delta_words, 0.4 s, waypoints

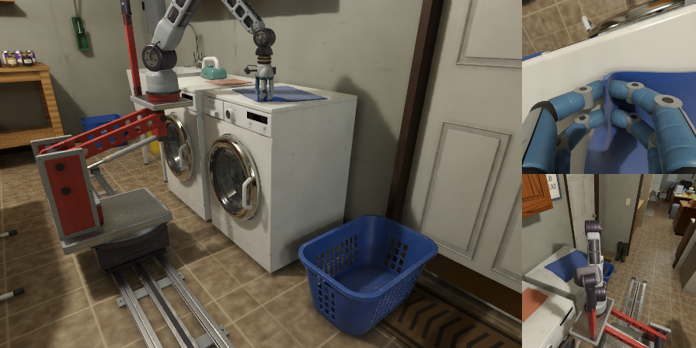R 14 258 1464, 0 100 0, -37 0 93, 0, tips 18 -10 143, 18 5 141, -18 7 142, -18 -9 142. Base. Camera 1122, 0 39 92, 100 0 0

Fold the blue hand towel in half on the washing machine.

R left 12 up 48 away 30 tipaway 1 cw 1t500527484i500464474m500462472r500539473
